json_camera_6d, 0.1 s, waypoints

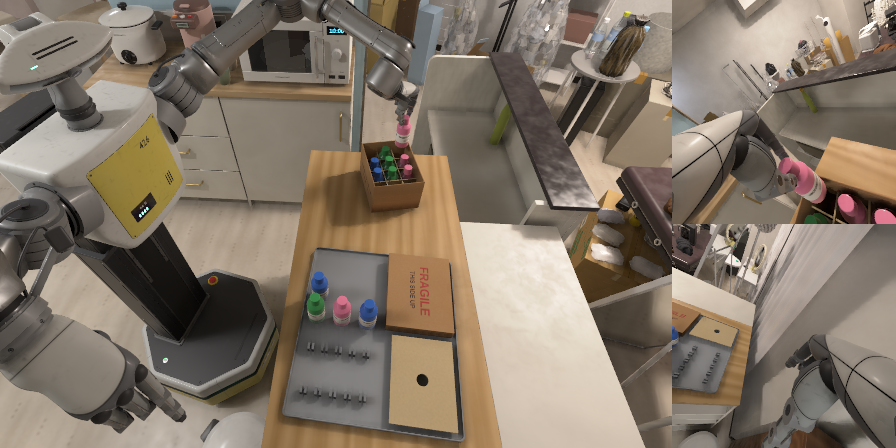R -237 202 440, 1 62 78, 88 38 -30, 71, tips 9 -10 133, 17 108 136, 6 47 81, -11 43 72. L 217 -333 1121, 10 52 85, -59 72 -37, 11, tips 15 -31 134, 17 -67 135, 7 -48 68, -11 -47 60. Base. Camera 900, 0 -62 -78
{"right": {"position": [-0.237, 0.202, 0.440], "rotation": [0.484, -0.687, 0.543, 0.875, 0.376, -0.305], "gripper": 0.071, "thumb": [0.009, -0.010, 0.133], "index": [0.017, 0.108, 0.136], "middle": [0.006, 0.047, 0.081], "ring": [-0.011, 0.043, 0.072]}, "left": {"position": [0.217, -0.333, 1.121], "rotation": [0.800, 0.467, -0.376, -0.592, 0.716, -0.369], "gripper": 0.011, "thumb": [0.015, -0.031, 0.134], "index": [0.017, -0.067, 0.135], "middle": [0.007, -0.048, 0.068], "ring": [-0.011, -0.047, 0.060]}, "base": [0.000, 0.000, 0.000]}

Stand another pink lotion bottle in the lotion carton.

{"right": {"position": [-0.237, 0.203, 0.440], "rotation": [0.476, -0.688, 0.547, 0.879, 0.370, -0.299], "gripper": 0.072, "thumb": [0.009, -0.010, 0.133], "index": [0.017, 0.112, 0.134], "middle": [0.006, 0.047, 0.081], "ring": [-0.010, 0.042, 0.073]}, "left": {"position": [0.218, -0.307, 1.156], "rotation": [0.795, 0.473, -0.380, -0.598, 0.717, -0.358], "gripper": 0.000, "thumb": [0.016, -0.045, 0.130], "index": [0.019, -0.053, 0.131], "middle": [0.007, -0.047, 0.069], "ring": [-0.011, -0.047, 0.060]}, "base": [0.000, 0.000, 0.000]}
